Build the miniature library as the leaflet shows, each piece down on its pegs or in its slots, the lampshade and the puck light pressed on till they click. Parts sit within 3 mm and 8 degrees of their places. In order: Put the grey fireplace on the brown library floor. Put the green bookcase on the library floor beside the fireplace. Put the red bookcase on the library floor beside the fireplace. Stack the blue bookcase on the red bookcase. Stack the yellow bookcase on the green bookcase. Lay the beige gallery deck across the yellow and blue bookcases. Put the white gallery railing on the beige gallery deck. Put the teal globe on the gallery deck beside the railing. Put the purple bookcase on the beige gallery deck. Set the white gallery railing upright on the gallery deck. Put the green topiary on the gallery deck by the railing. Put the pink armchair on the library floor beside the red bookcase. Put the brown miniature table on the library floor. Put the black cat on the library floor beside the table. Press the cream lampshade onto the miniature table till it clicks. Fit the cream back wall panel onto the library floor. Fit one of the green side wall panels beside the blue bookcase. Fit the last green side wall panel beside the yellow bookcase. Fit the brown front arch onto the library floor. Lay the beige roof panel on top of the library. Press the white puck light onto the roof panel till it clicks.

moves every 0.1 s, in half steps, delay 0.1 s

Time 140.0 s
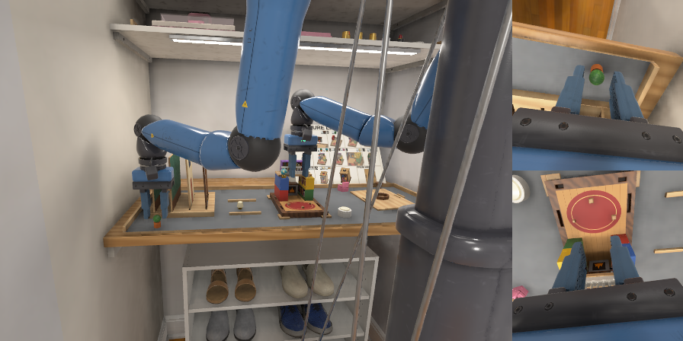C513 R540554460500600502403500475034e594513406 L436575419500600500401500487035e502518373

R588500515504472502500 L502516500
R586504513504472502500 L500518498500498500500
R574504516502472500500 L500514498
R561504522502470500503 L500510500
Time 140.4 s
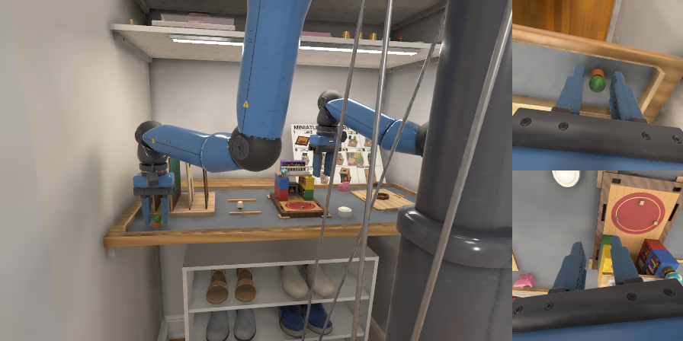C513 R559554464497600504411499455034e605516400 L436578419500600500401500486035e502518373

R545506529502468500500 L500508500
R534506535502468500500
R528506535502468502500 L500502500
R526508533502468502497 L500500500500500500496
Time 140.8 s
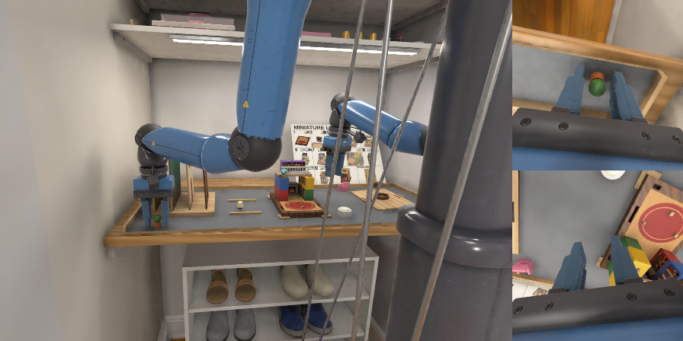C513 R569555470496600504424499435036e608517400 L436580419500600500401500486035e502518373

R526508533502466500496
R526508533500466500500
R526506533500468502500
R528506535502468502496 L500500500500500500496
